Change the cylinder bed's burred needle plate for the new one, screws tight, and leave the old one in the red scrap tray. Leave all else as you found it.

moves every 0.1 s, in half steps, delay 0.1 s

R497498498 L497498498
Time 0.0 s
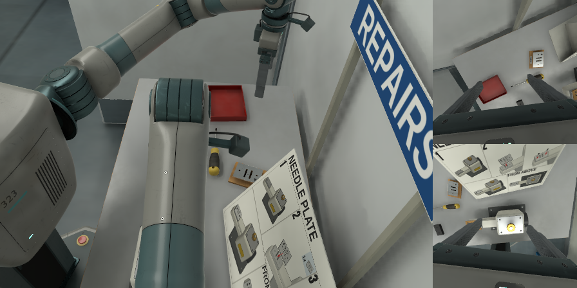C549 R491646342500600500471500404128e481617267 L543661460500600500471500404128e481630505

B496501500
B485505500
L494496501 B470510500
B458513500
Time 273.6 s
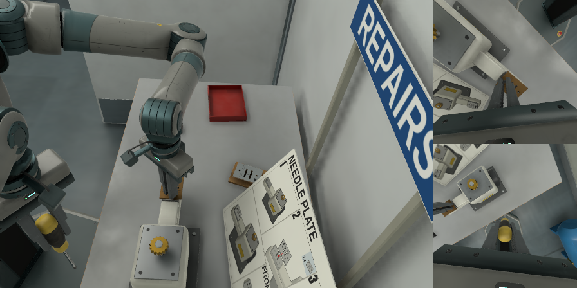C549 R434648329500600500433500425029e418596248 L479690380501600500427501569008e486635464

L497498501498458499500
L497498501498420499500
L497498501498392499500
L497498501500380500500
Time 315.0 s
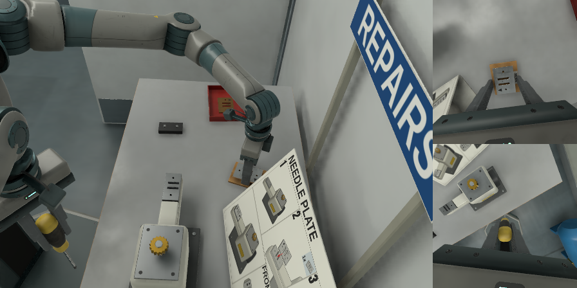C549 R435648329500600500433500425029e418596248 L534712414500600500535500594068e481636479

hold
hold
L498498499500500500460
L498498499500500500460
L498498499500500500460
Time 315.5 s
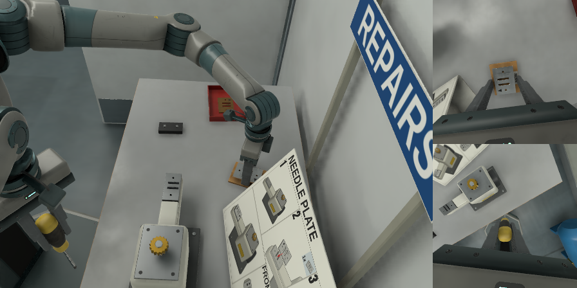C549 R434648329500600500433500425029e418596248 L534713414500600500535500594060e481636479

L498498499500500500490
L497498501500500500490
L497498501500500500490
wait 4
L497492501
L497484501
L497468501
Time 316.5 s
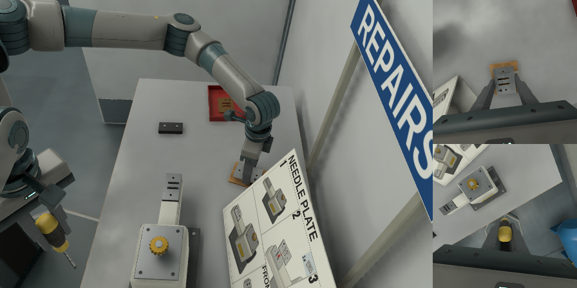C549 R434648329500600500433500425029e418596248 L534713414500600500535500594056e481636479

L496456502499498497500
L493450503499494497500
L488450504500488500500
L479458503499478502500e502480508
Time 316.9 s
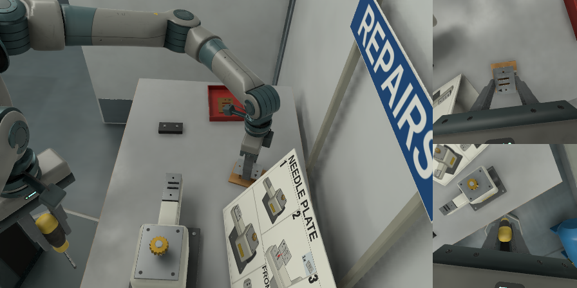C549 R435648329500600500433500425029e418596248 L534707414501600500534500594056e481634481

L476468501500472500500
L473476501500466500500
L470478502500466500500
L470478502500464500500
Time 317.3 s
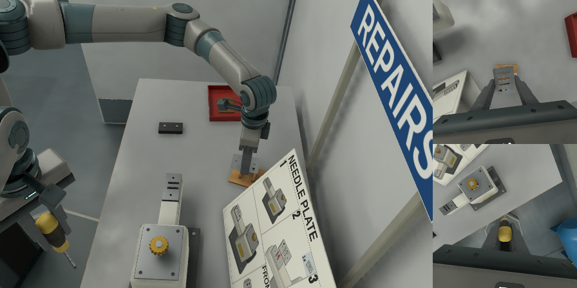C549 R435648329500600500433500425029e418596248 L531701414501600500520500598056e480631484

L470478502502464501500
L470478502502464501500
L470476502499466502500
L470476502500466500500
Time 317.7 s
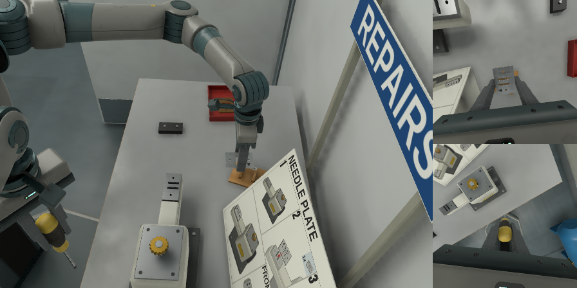C549 R434648329500600500433500425029e418596248 L526698415500600500498500600056e480630486

L470478502500464500500
L468478501500464500500
L470478502500464500500
L471480504500466500500
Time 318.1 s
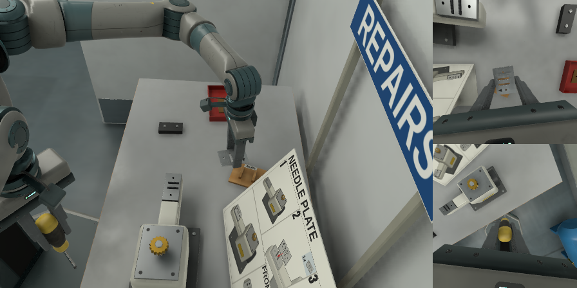C549 R434648329500600500433500425029e418596248 L521695415501600500477500597056e478629489

L471480504500466500500
L469480503499464502500
L470478502499464502500
L469478503502464501500e497492508
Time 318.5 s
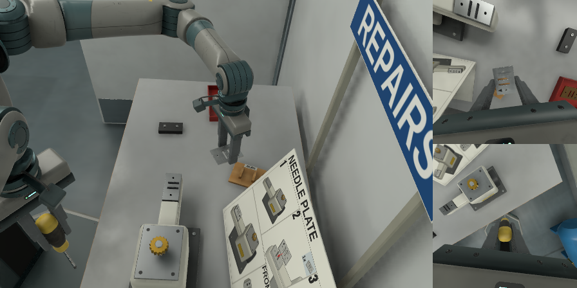C549 R435648329500600500433500425029e418596248 L517692415501600500460500591056e477629491

L469478506502466501500e498490506
L469478503500466500500e497490508
L470478502500464500500
L469478496500464500500
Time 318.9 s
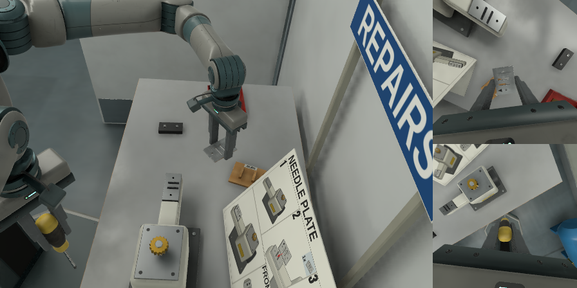C549 R435648329500600500433500425029e418596248 L512689416500600500441500581056e476628494

L466480489500464500500
L462484477500466500500
L458488462500466500500
L453494452499466502500
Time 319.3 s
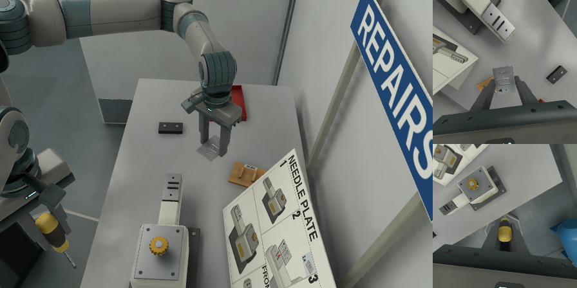C549 R434648329500600500433500425029e418596248 L506685415501600500423500564056e476627494

L449498447499464502500
L446500447499464502500
L445500446500464500500
L445500446500466500500
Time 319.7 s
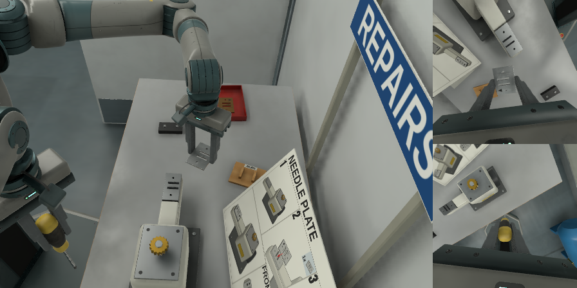C549 R435648329500600500433500425029e418596248 L499685407500600500413500549056e479629489

L444498443500466500500
L446498445500466500500
L447498446500464500500e518508447
L451500451499466502500e516504451
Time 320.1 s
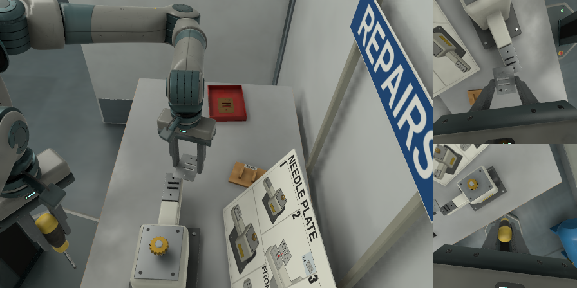C549 R434648329500600500433500425029e419596248 L489685397501600500404501527056e482631480

L458504455499470502500e513508451
L467512466499478502500
L477518477500486500500
L488520489
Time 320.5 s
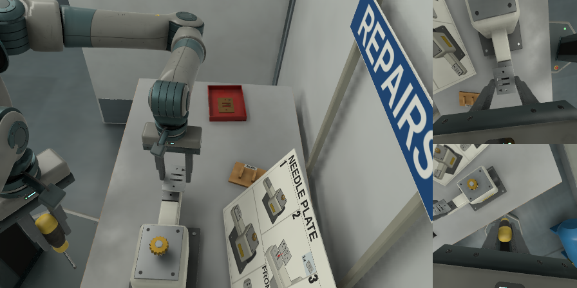C549 R434648329500600500433500425029e418596248 L482686389500600500400500509056e484632473

L495516497500496500500
hold
hold
hold
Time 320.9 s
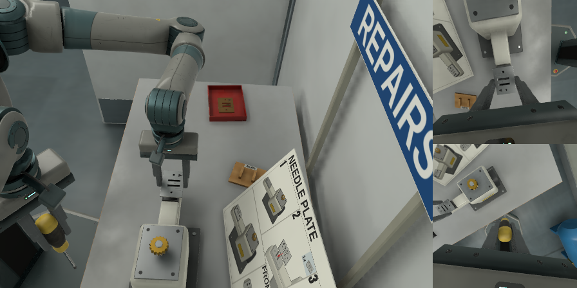C549 R434648329500600500433500425029e418596248 L480690387500600500400500505056e484634471

L497498501
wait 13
L496498499
hold
L494498501
L494498501
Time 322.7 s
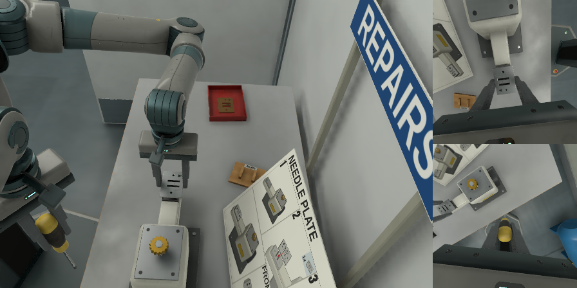C549 R434648329500600500433500425029e418596248 L480690387500600500400500505056e484635471

hold
L497498501
hold
L497500501
hold
L497500501
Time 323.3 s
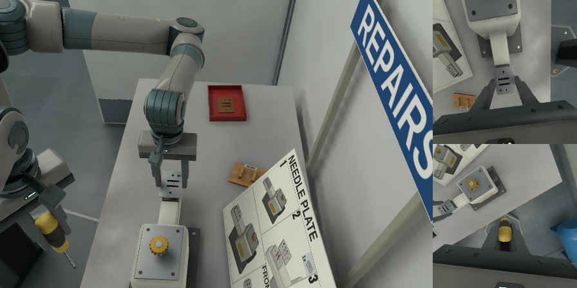C549 R434648329500600500433500425029e418596248 L480690387500600500400500505056e484635471

L499500502
L500500500
L500500500
L500500500
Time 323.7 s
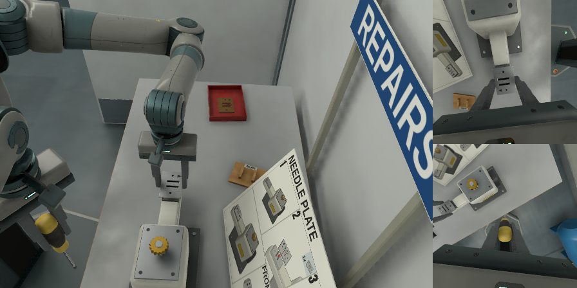C549 R434648329500600500433500425029e418596248 L480690387500600500400500505056e484635471

L499502502
hold
L497502501
hold
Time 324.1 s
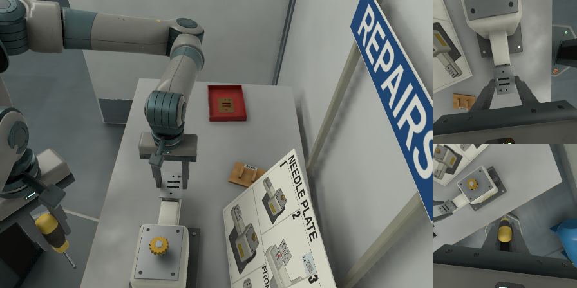C549 R434648329500600500433500425029e418596248 L480691387500600500400500505056e484635471

L498500499
hold
L497500501
hold
hold
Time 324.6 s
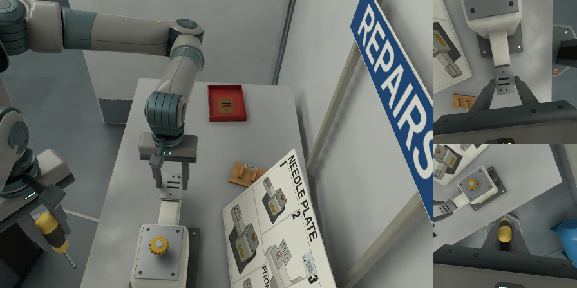C549 R434648329500600500433500425029e418596248 L480692387500600500400500505056e484636471

L499500502
hold
hold
L497502501
hold
L499498502
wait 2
L497498501
hold
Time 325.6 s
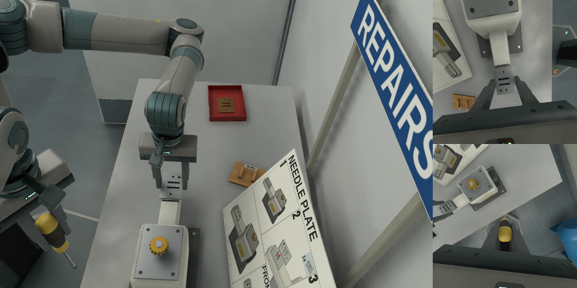C549 R434648329500600500433500425029e418596248 L480692387500600500400500505056e484636472

hold
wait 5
L498498499500500500516
hold
hold
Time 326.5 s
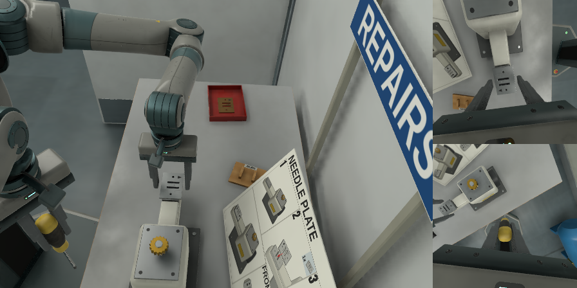C549 R434648329500600500433500425029e418596248 L480692387500600500400500505072e484636472

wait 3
L499492502
L499484502
L496470502
L495462504500498500497
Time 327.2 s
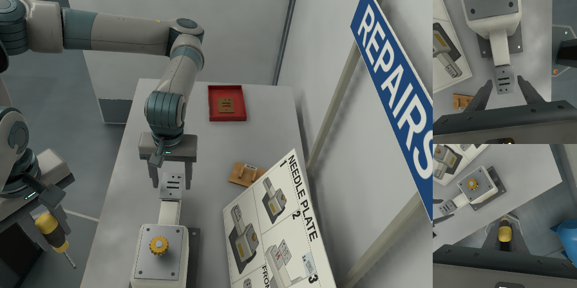C549 R434648329500600500433500425029e418596248 L480691387500600500400500505072e484635471

L494462513500494500500e504464508
L494468523500486500497e502456523
L497480537500478500500e496460535
L499492545500470500496e488482543
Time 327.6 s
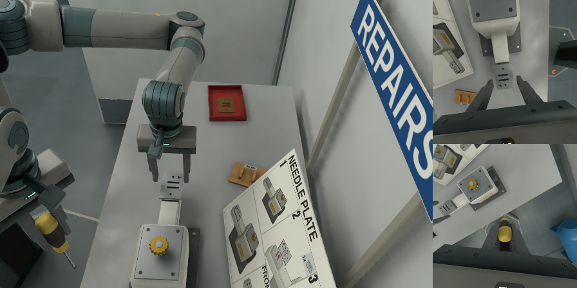C549 R434648329500600500433500425029e418596248 L479685389500600500400500502067e484630473

L499502552500464500500e483496551
L498506554500462500496
L498506557500462500500
L497506558500464500496
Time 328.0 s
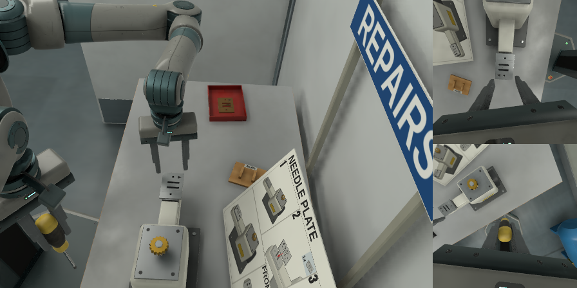C549 R434648329500600500433500425029e418597248 L479684396500600500401500485058e482627482

L497506558500464500500
L497508558502464501496
L497508555502462501500
L498510554500462500497
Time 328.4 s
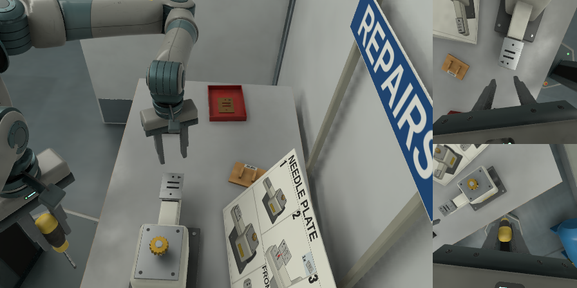C549 R434648329500600500433500425029e418597248 L479686407500600500408500461051e477628492

L497508555500462500500
L496508557500464500496
L497506555500464500500
L496508553500464500496
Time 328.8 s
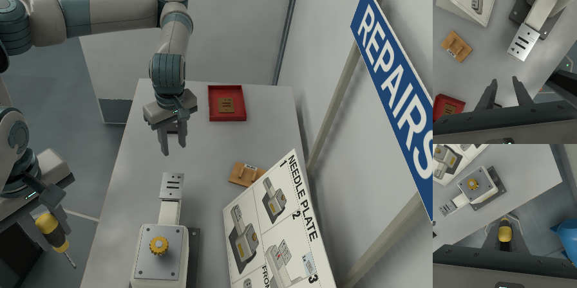C549 R434648329500600500433500425029e418597248 L479688417500600500419500441044e472628501

L494508552500462500500
L493508550500462500496
L494506552500464500500
L496506553500464500497
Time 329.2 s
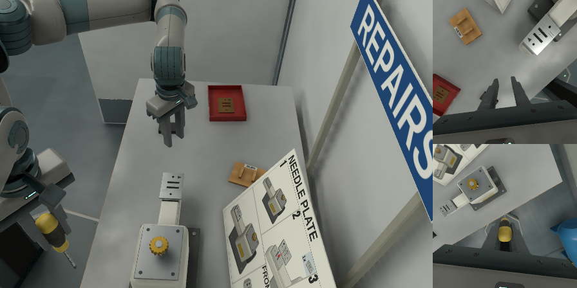C549 R435648329500600500433500425029e418597248 L479689426500600499434500425036e465628510

L498506554502464501500
L499506555502462501496
L500512558500462500500
L498518564500462500497
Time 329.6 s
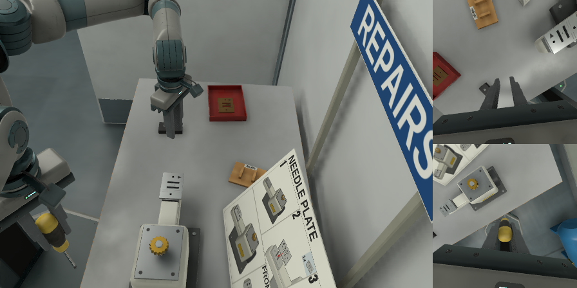C549 R434648329500600500433500425029e418597248 L479691435500600500452500412029e458627518

L495530569501464498500
L493538572501464498497
L492548574500464500500
L493550572500464500500
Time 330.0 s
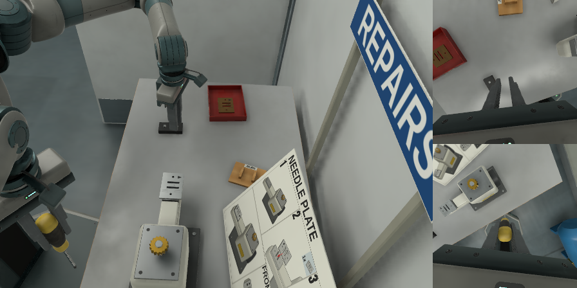C549 R434648329500600500433500425029e418597248 L478696447500600500473500404023e449626527

L493548568500466500500
L495542562501470498500
L494538544500478500500
L496536528500486500497
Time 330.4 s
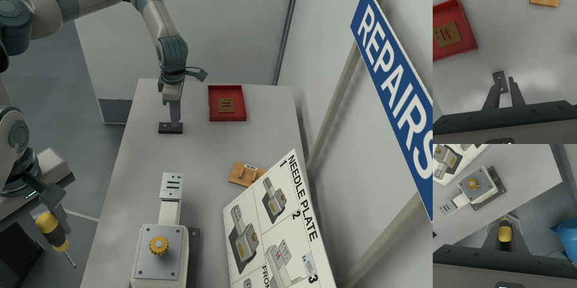C549 R435648329500600500433500425029e418597248 L478704459500600500493500400023e439624534

L497528512500492500500
L498520503
hold
L498504499
